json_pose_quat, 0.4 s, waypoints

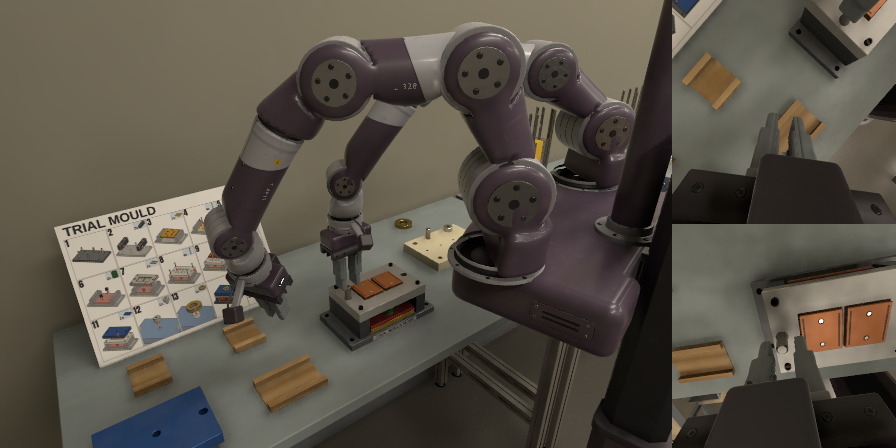R 379 158 126, 0 0 -100, -22 -97 0, 24. L 393 335 148, 12 -39 -91, -96 -30 0, 14. Base. Camera -158 729 644, 63 -64 -44, -73 -68 -5
{"right": {"position": [0.379, 0.158, 0.126], "rotation": [0.001, 0.994, -0.113, -0.001], "gripper": 0.024}, "left": {"position": [0.393, 0.335, 0.148], "rotation": [0.125, 0.787, -0.580, 0.169], "gripper": 0.014}, "base": [0.000, 0.000, 0.000]}

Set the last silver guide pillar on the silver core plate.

{"right": {"position": [0.405, 0.000, 0.132], "rotation": [0.001, 0.994, -0.113, 0.001], "gripper": 0.026}}
